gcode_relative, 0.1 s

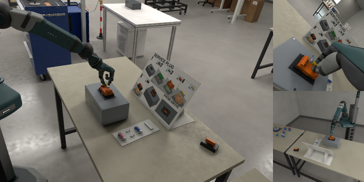R 379 541 175, 6 -3 -100, 45 89 0, 2, tips 15 34 124, 16 58 125, 7 45 63. Base. Camera 1067 -253 816, -44 71 -54, 81 58 9

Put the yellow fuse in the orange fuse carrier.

G91 G1 X0.1 Y-0.1 Z-2.6 A0.0 B0.0 C0.0 S0.0
